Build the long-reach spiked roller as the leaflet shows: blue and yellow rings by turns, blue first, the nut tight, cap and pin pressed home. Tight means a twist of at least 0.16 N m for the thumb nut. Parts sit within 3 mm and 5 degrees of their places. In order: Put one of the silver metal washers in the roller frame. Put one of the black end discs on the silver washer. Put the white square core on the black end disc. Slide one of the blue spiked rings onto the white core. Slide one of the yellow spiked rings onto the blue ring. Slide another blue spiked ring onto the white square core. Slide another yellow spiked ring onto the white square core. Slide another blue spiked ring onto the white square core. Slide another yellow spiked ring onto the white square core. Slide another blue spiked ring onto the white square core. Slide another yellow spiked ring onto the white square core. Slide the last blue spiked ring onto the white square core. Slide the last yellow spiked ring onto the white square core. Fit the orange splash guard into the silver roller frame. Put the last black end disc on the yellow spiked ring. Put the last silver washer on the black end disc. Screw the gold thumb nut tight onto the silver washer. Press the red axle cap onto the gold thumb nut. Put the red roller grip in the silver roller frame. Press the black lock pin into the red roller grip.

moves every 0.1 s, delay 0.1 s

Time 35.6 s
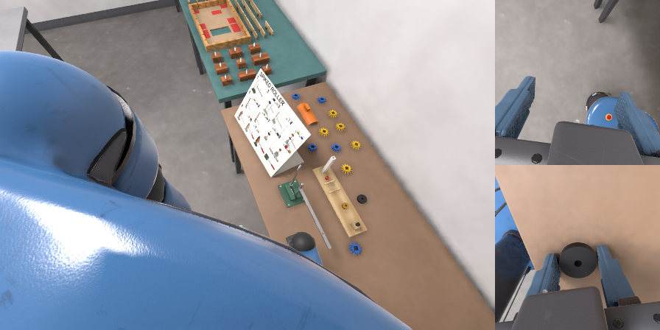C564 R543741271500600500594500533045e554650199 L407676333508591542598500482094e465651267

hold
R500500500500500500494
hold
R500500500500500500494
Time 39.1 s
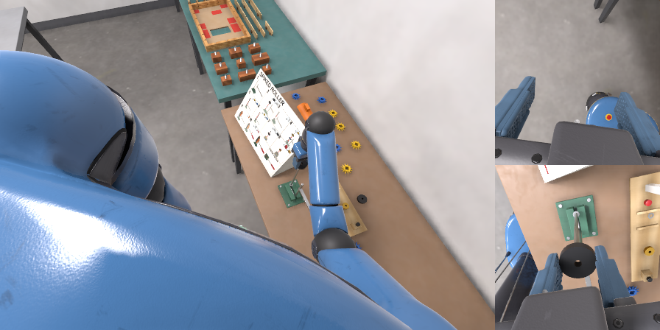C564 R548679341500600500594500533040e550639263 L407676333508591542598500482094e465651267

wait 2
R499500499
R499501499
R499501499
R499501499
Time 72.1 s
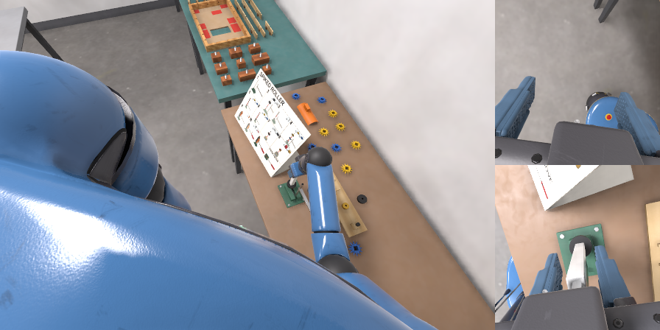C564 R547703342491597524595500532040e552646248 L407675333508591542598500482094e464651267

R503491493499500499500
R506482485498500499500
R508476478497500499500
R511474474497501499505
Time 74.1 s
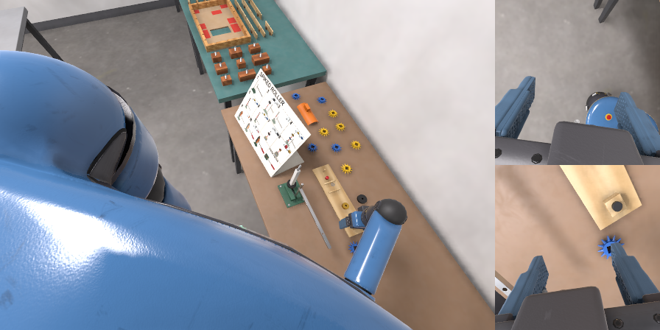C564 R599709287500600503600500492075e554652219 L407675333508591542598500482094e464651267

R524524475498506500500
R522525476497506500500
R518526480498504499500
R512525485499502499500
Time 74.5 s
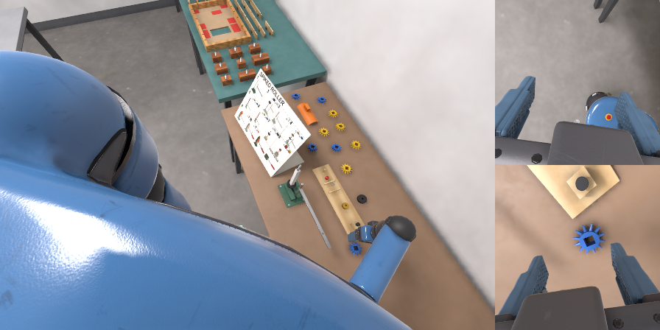C564 R609721277500600500599500483075e554652219 L407675333508591542598500482094e464651267

R506521490
R502516494
R500509497
hold
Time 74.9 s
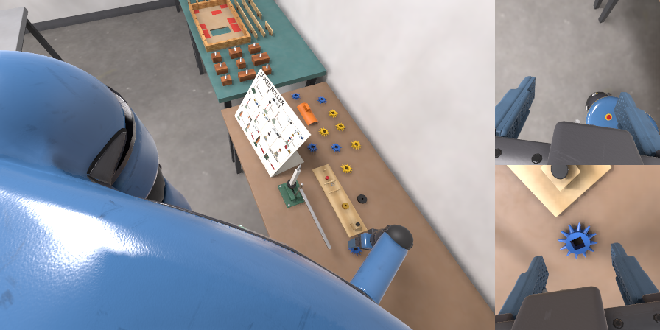C564 R610728274500600500599500483075e555652219 L407675333508591542598500482094e464651267

hold
hold
R501504500500500500503
R501510500500500500496
R501515500
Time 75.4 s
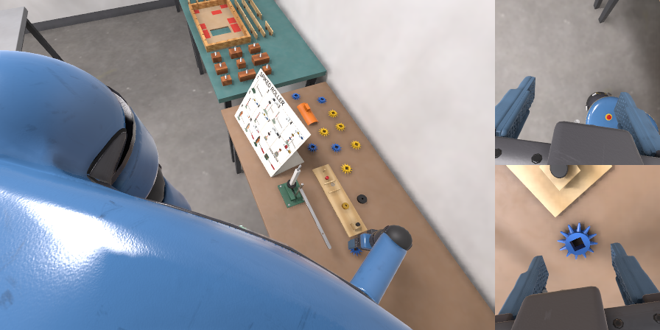C564 R611730274500600500599500483075e555651220 L407675333508591542598500482094e465651267

R500517500500500500494
R500519500500500500504
R500518500
R500514500
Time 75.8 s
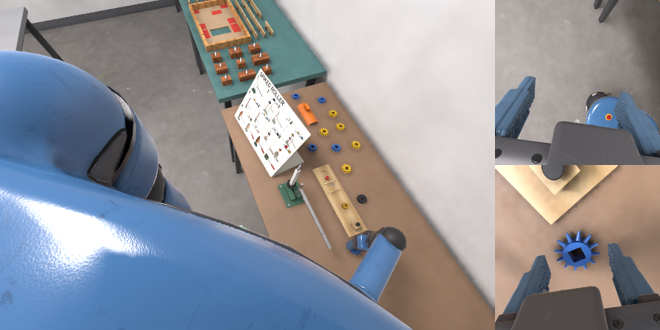C564 R611738274500600500599500483069e557651222 L407675333508591542598500482094e464651267

R500509500
hold
hold
hold
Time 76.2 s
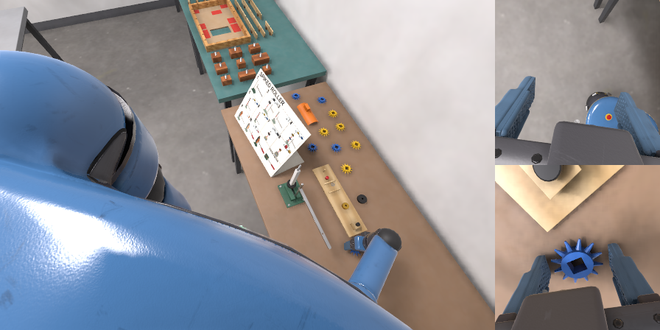C564 R611741274500600500599500483069e558651222 L407675333508591542598500482094e464651267

hold
R500500500500500500494
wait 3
R500500500500500500504
R500500500500500500504
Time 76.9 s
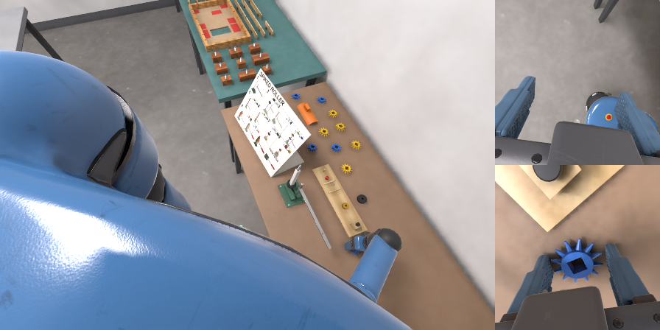C564 R611741274500600500599500483062e558651222 L407675333508591542598500482094e464651267

R500500500500500500504
R500500500500500500504
hold
R500500500500500500504
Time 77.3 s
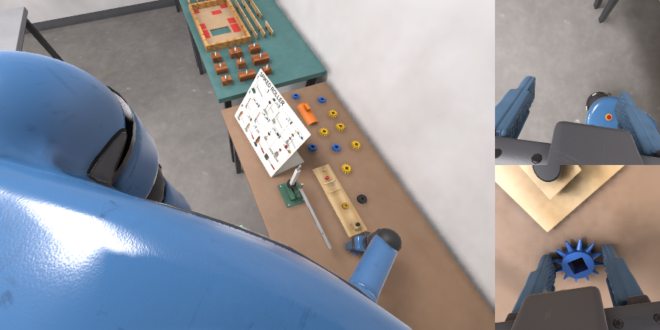C564 R611741274500600500599500483055e558651222 L407675333508591542598500482094e464651267

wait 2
R500488500
R499476500
R499467501
R498462503
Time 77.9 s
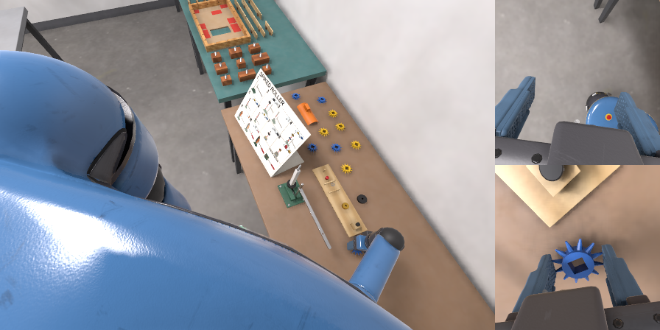C564 R610734274500600500599500483055e555651220 L407675333508591542598500482094e464651267

R492463507500499500500
R487467513500498500500
R482471519500496501500
R478473523500495501500
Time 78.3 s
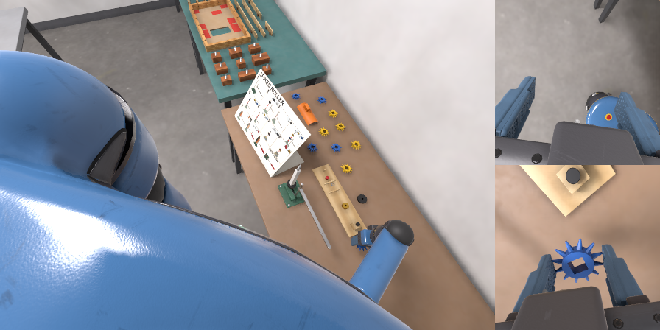C564 R606718278501600500599499485055e553652219 L407675333508591542598500482094e465651267

R477474525500495501500
R476475526500496501500
R476475525500496500500
R476474525500495500500
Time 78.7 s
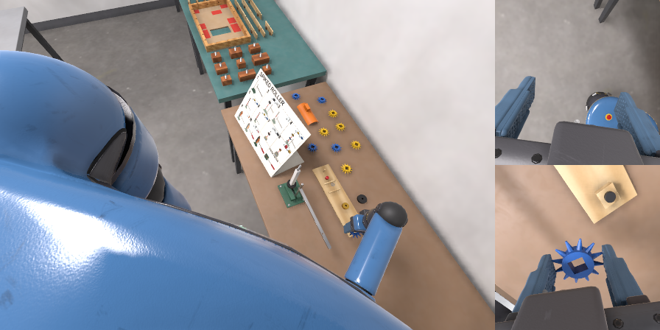C564 R596707289500600500600500492055e554651221 L407675333508591542598500482094e464651267

R476474525500495501500
R476474526500495501500
R476475526500495501500
R476475525500496500500
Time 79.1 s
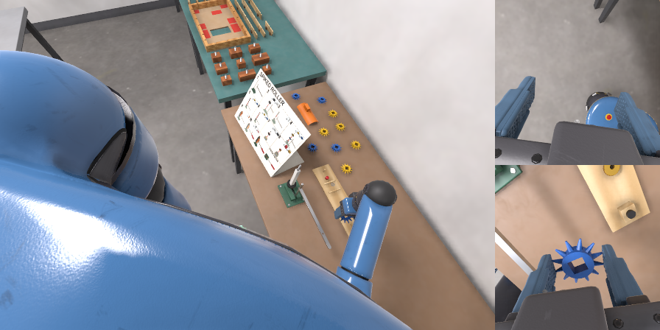C564 R585695300500600500600500500055e556651229 L407675333508591542598500482094e464651267

R475476526500496500500
R475478527500495501500
R475481528
R474485529
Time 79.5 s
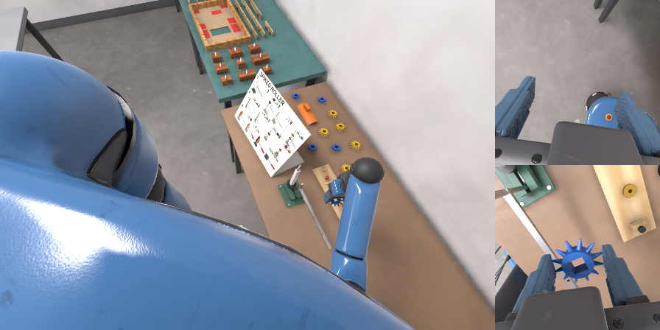C564 R574685312500600500600500507055e556649239 L407675333508591542598500482094e465651267

R472487531
R472489531
R472491531
R472492531
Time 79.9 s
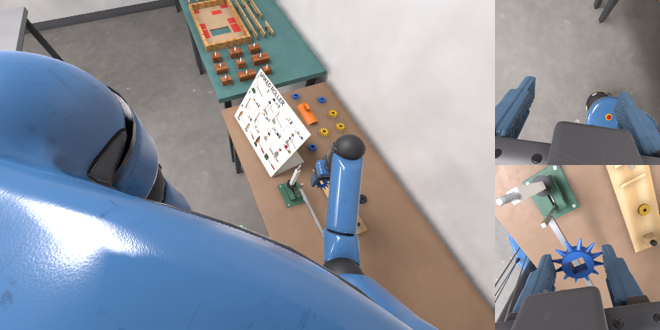C564 R561680326500600499600500507055e554644252 L407675333508591542598500482094e464651267

R474494528
R477497525
R482499520
R488501514
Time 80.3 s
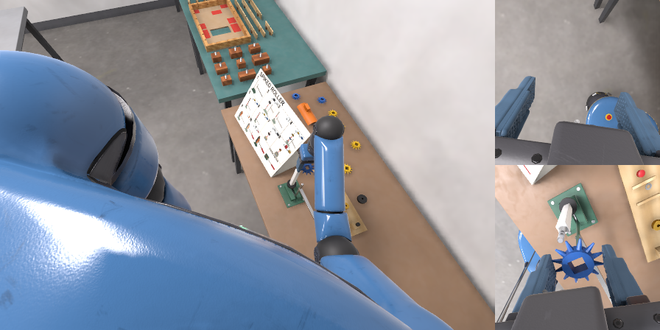C564 R550678338500600499600500507055e551639262 L407675333508591542598500482094e465651267

R494502507
R498503501
R500505500
R501507500
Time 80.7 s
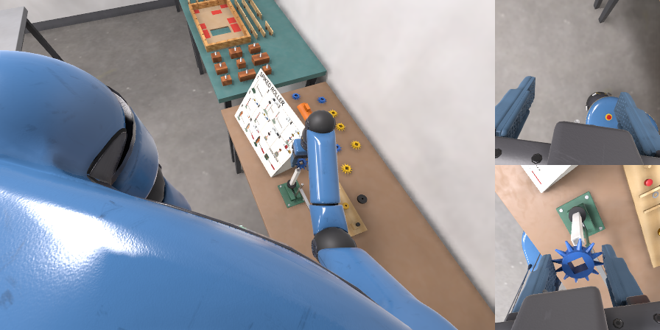C564 R548679341500600500600500507055e550639263 L407675333508591542598500482094e464651267

R501511499
R500515499
R500516500
R500516500
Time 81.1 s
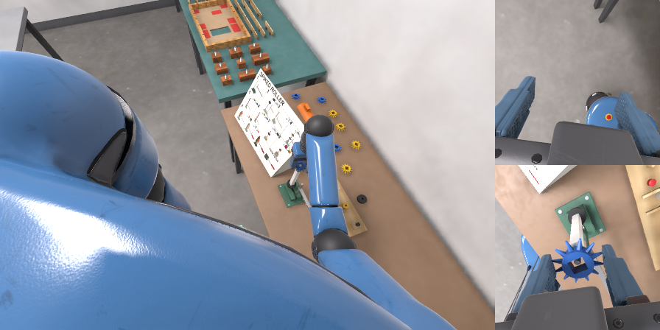C564 R548685341500600500600500507055e550639262 L407675333508591542598500482094e464651267

R500513500
R500509500
R500505500
hold
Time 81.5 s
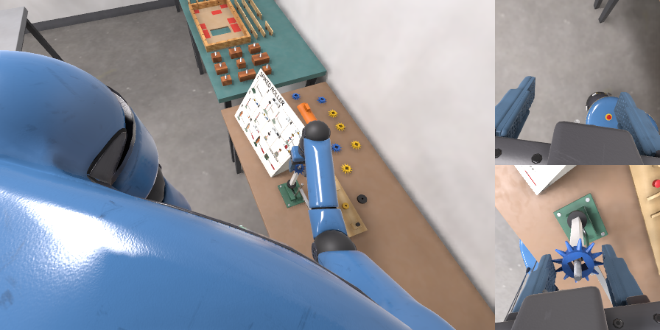C564 R548690341500600500600500507055e550639261 L407675333508591542598500482094e464651267

R500501500
hold
hold
hold
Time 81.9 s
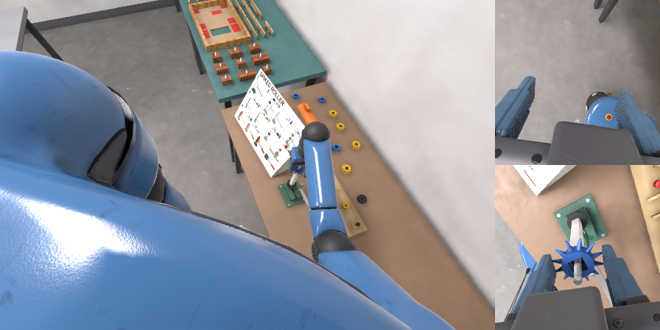C564 R548691341500600500600500507055e550640261 L407675333508591542598500482094e464651267

hold
R500499499500501499500
R500499499500502499500
R499500499
R500501500
R500502500
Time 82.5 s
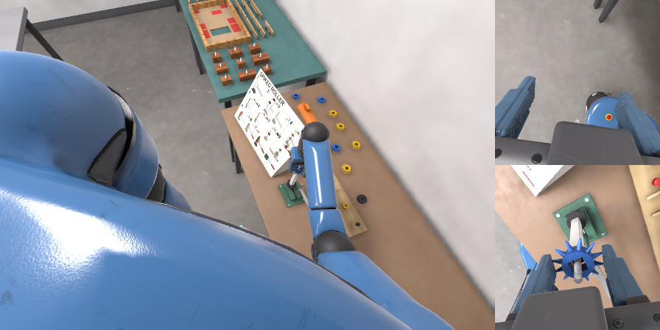C564 R548691340501600500600499505055e550640261 L407675333508591542598500482094e465651267

hold
R500501500
R500501500
R500501500
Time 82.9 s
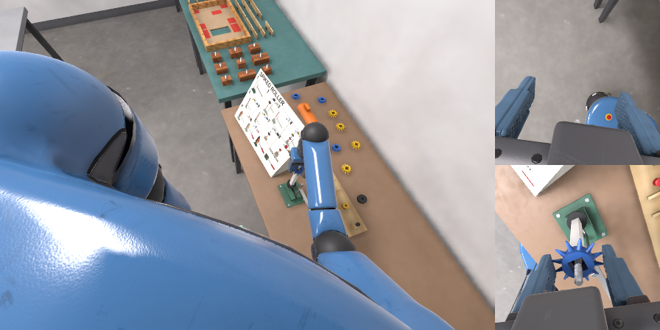C564 R548691341501600500600499505055e550640261 L407675333508591542598500482094e464651267

R500502500
R500503500
R500503500
R501504499
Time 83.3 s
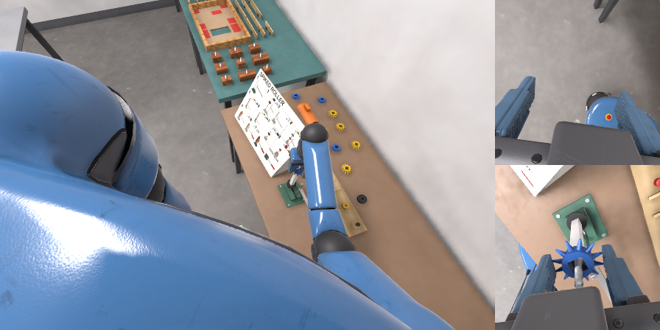C564 R548693341501600500600499505055e550640261 L407675333508591542598500482094e464651267

R501505499
R500506500
R500506500
R500505500
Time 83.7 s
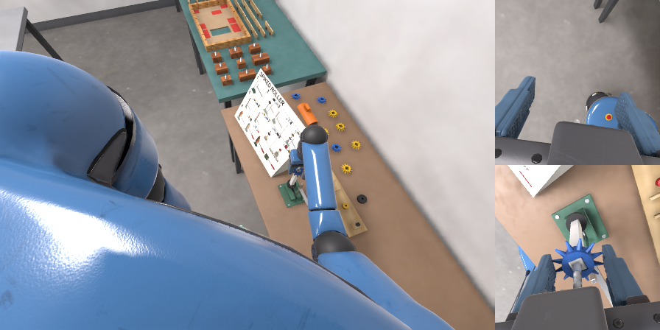C564 R548695341501600500600499505055e550640261 L407675333508591542598500482094e464651267

R500505500
R499505500
R499505500
R500505500
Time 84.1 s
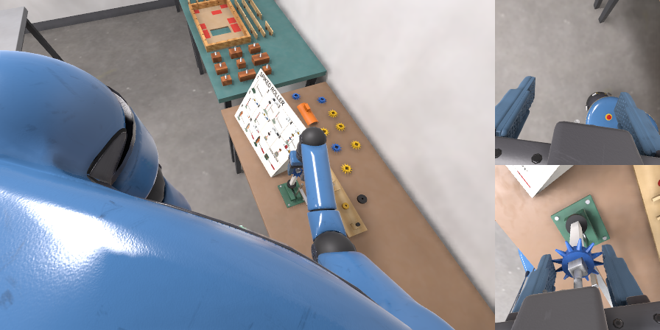C564 R548697341501600500600499505055e550640261 L407675333508591542598500482094e464651267

R500505500
R500505500
R500504500
R500503500
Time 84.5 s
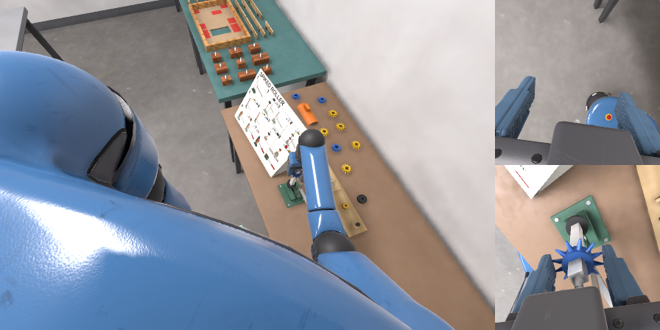C564 R548700341501600500600499505055e550640261 L407675333508591542598500482094e464651267

hold
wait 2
R500500499500500500514
hold
hold
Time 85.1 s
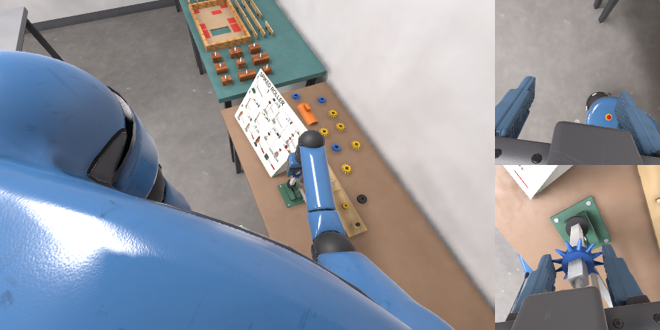C564 R548701340501600500600499505055e550640261 L407675333508591542598500482094e464651267

hold
hold
hold
hold
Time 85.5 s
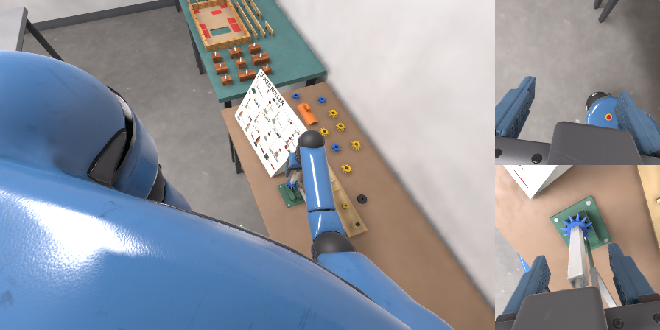C564 R548701340501600500600499505069e550640261 L407675333508591542598500482094e464651267

hold
R501492492
R502484483500500500504
R506483476
R512485472500500500503
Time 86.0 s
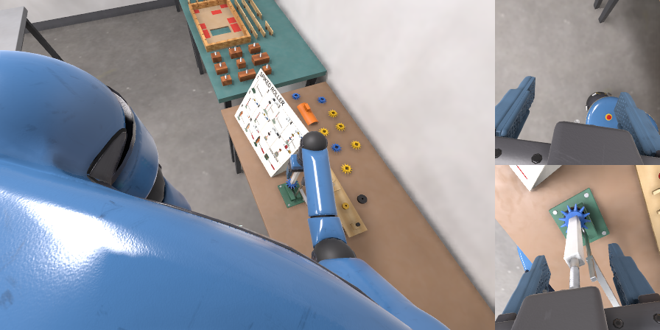C564 R549695334501600500600499505069e551643254 L407675333508591542598500482094e465651267

R522492472
R530500473500501500500
R533505475
R533505475499501500503
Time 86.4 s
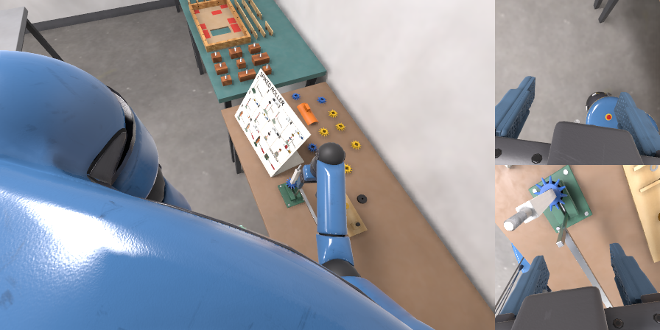C564 R561694322500600501600500504072e554647243 L407675333508591542598500482094e464651267

R533504475
R532504475500501500505
R532505475
R532505475500501500500
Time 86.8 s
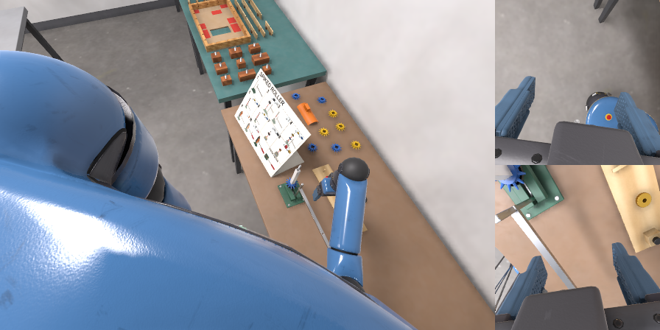C564 R576696311500600501600500503077e556650234 L407675333508591542598500482094e464651267

R530504477
R527504480
R521503484499501499500
R515501488499501499505
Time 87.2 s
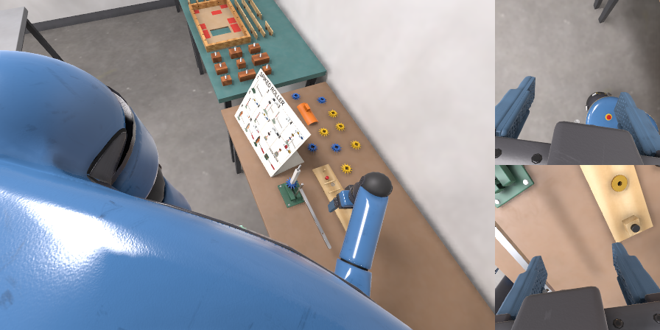C564 R587698302500600500600500502077e557651229 L407675333508591542598500482094e464651267

R507500494
R502500499
R500500500
R500500500500500500505
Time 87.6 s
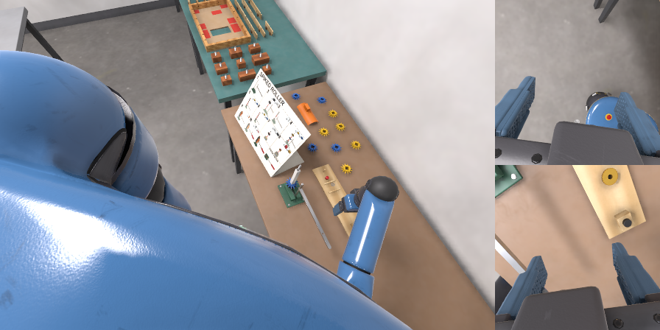C564 R590698301500600500600500502082e557651229 L407675333508591542598500482094e465651267

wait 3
B501500500
R500499500500500500503 B502501499
B503501499
R500500501 B504502499
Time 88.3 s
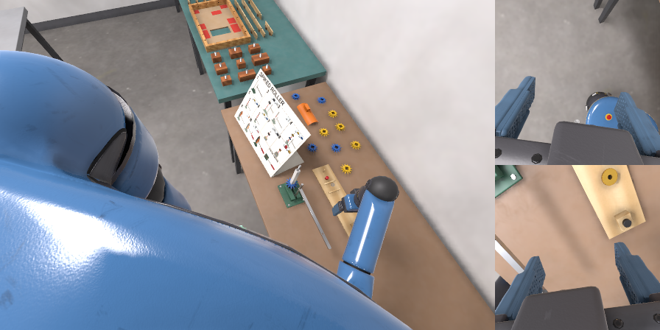C564 R590698301500600500600500502082e557651229 L407675333508591542598500482094e465651268

B505502498
R500500500500500500494 B505502497
R500500500 B506502498
B507503498
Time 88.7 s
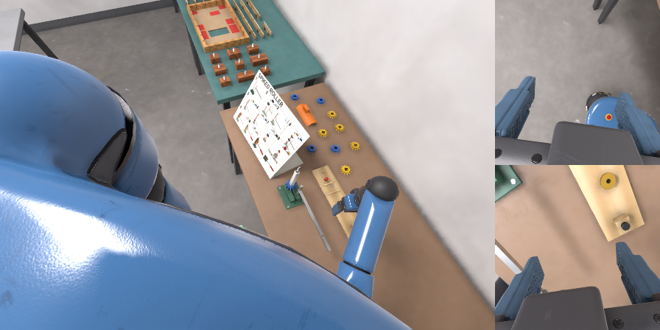C564 R590698301500600500600500502085e557651229 L407675333508591542598500482094e465651267

R500500500500500500504 B508504497
B508504497
B508503497
B509503496
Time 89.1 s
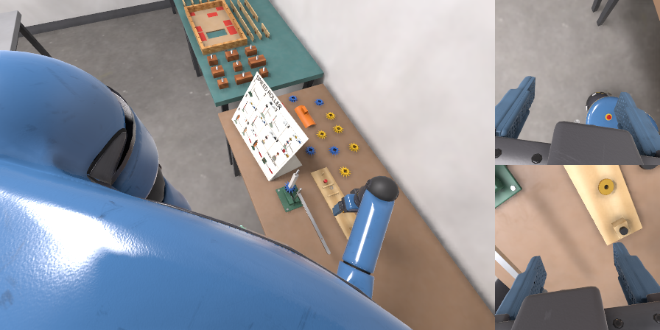C564 R590698301500600500600500502079e557651229 L407675333508591542598500482094e465651267

B510504496
B510504497
B509504497
B509504496
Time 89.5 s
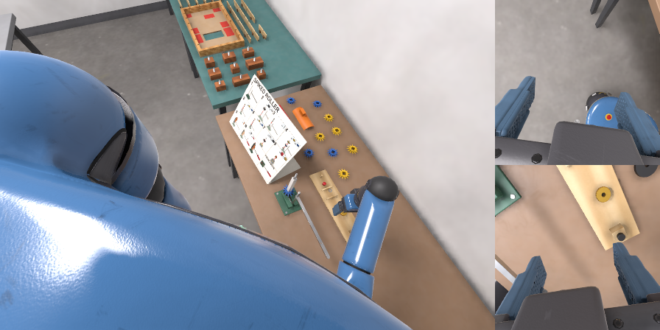C564 R589698301500600500600500502079e557651229 L407675333508591542598500482094e464651268

B510504496
B510504496
B509504497
B508504497
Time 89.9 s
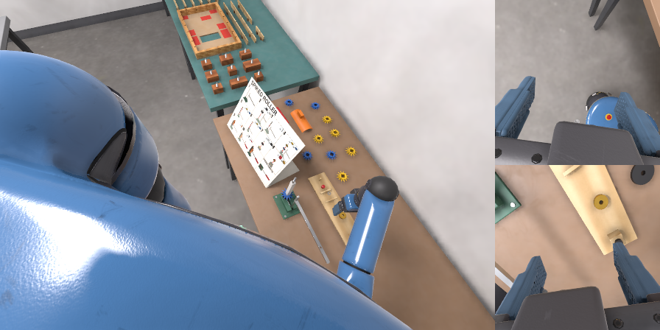C564 R590698301500600500600500502079e557651229 L407675333508591542598500482094e465651268

B508503497
B508503497
B507503497
B506503498
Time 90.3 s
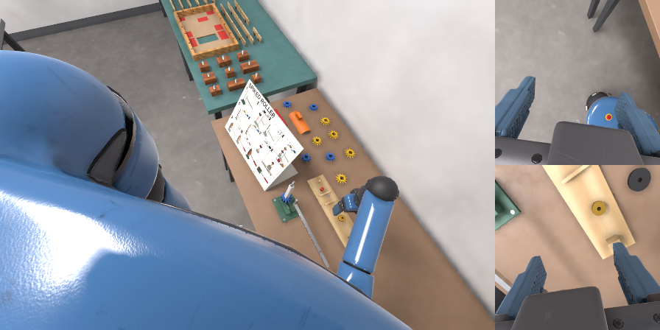C564 R590698301500600500600500502079e557651229 L407675333508591542598500482094e465651268

B505502498
B505502498
B504501498
B503501499
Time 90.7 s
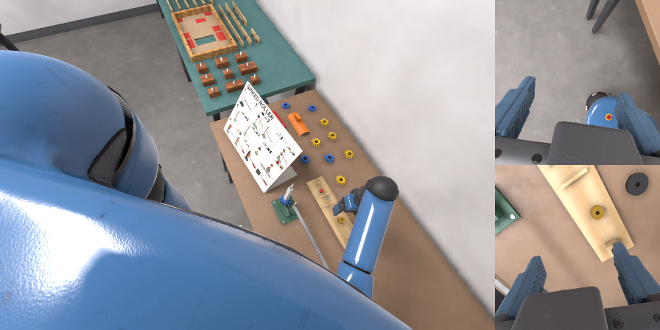C564 R590698301500600500600500502079e557651229 L407675333508591542598500482094e465651267

hold
hold
hold
hold
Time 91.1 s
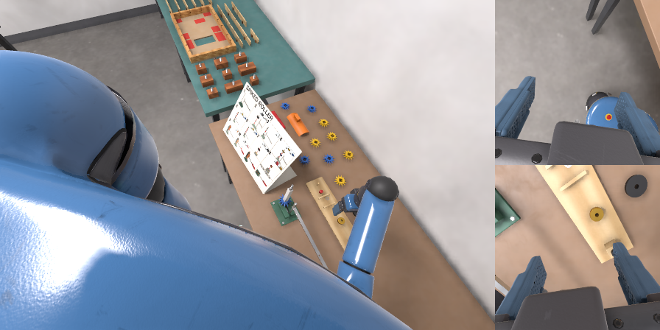C564 R590698301500600500600500502079e557651228 L407675333508591542598500482094e464651267

hold
hold
hold
hold
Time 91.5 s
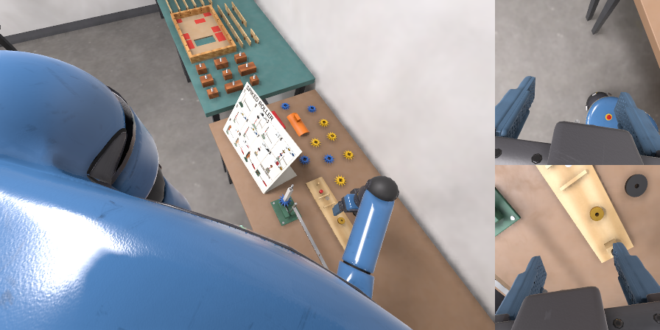C564 R590698301500600500600500502079e557651229 L407675333508591542598500482094e464651267

hold
hold
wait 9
R501500499 B500500501
R502500498 B500500502
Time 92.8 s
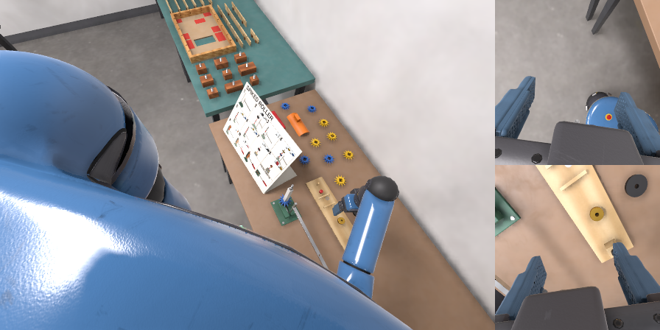C564 R590698301500600500600500502079e557651229 L407675333508591542598500482094e464651267

R502500497500501500500 B500500504
R503499496500502500500 B500500506
R504499495 B500501507
R504500494500501500500 B500501508
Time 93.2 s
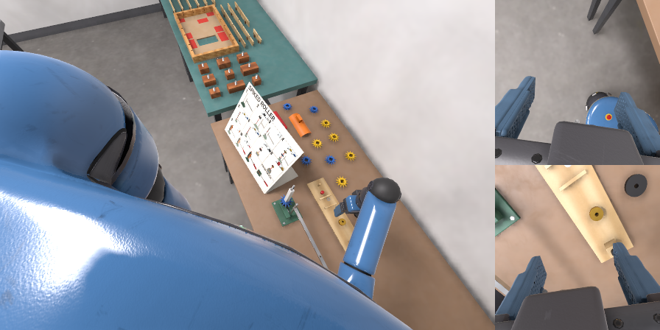C564 R591698299500600500600500500079e557651228 L407675333508591542598500482094e464651267

R505500493500502500500 B500501510
R506500491500503500500 B501500511
R507500490500503500500 B501501512
R507500489500503500500 B500501514
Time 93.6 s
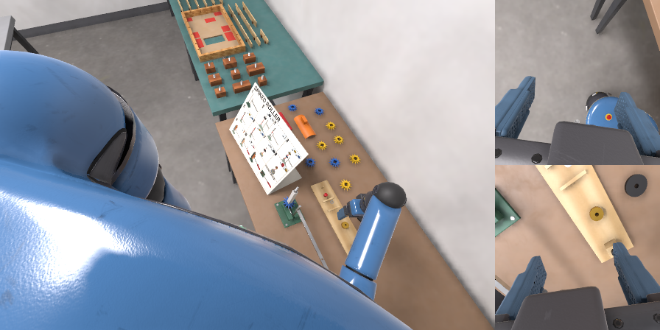C564 R594698295500600500600500496079e557651225 L407675333508591542598500482094e465651267

R508500489500503500500 B500501515
R508499488500503500500 B500501516
R508499486500503500500 B500501518
R508500485499503499500 B500501519
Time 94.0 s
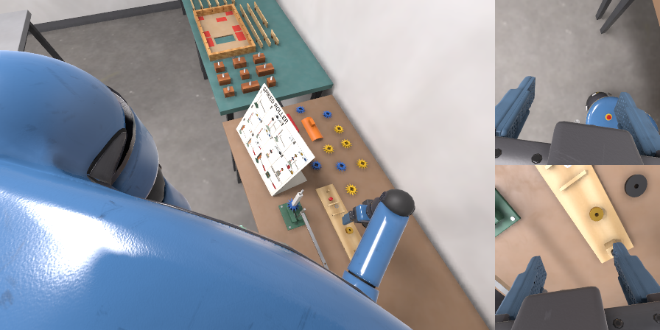C564 R597698290500600500600501491079e556651223 L407675333508591542598500482094e464651267

R509500485499504499500 B501501519
R509500485500504500500 B501501520
R509500484500504500500 B501501521
R510500483500505500500 B500502522
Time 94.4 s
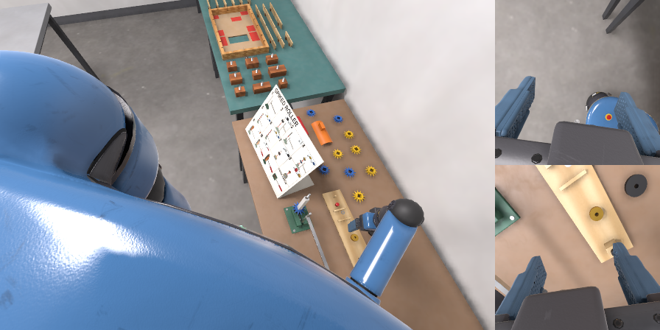C564 R601698283500600500599500485079e554652219 L407675333508591542598500482094e464651267

R509500482500505500500 B500502522
R508500481500504500500 B500502523
R509499480500504500500 B501501523
R509499481500505500500 B501501524
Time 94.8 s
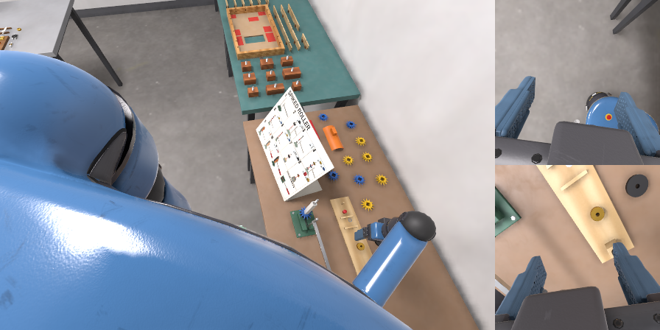C564 R606698275500600501598500478079e552652217 L407675333508591542598500482094e465651267

R509501480499505500500 B501501524
R509501480499505500500 B500502524
R508499480500505499500 B500502524
R506499480500505499500 B500502524
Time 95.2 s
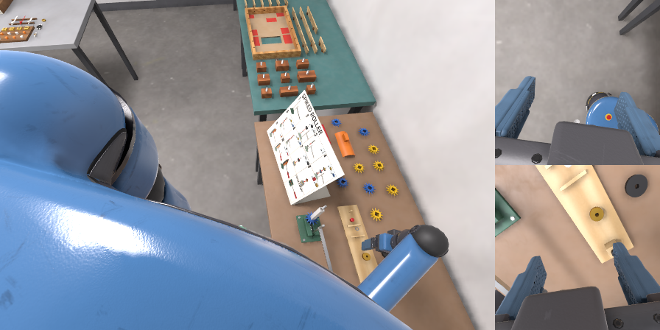C564 R609698266500600500596500471079e549652214 L407675333508591542598500482094e464651267

R506500479499504500500 B501501524
R507500480500504500500 B501501523
R507500481500505500500 B501502523
R506500481499505500500 B500502523
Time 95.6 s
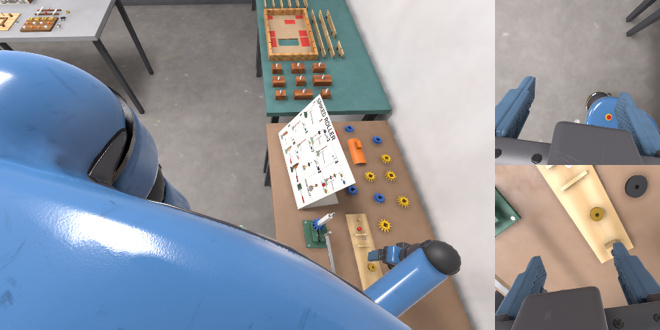C564 R612698257500600500593500464079e547651213 L407675333508591542598500482094e464651267

R505500481499504500500 B500501522
R504500481500504500500 B500501521
R504499481500504500500 B501502521
R504499482500504500500 B501501520
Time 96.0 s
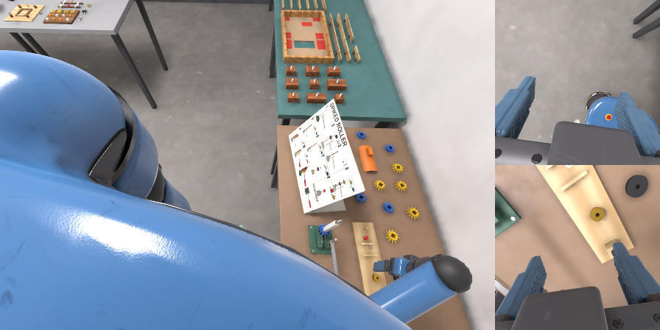C564 R615698248500600500591500458079e544651213 L407675333508591542598500482094e465651267

R503500484500504500500 B500501519
R503501485499504500500 B500501518
R503500485499503499500 B501501517
R502499486500503499500 B501501516
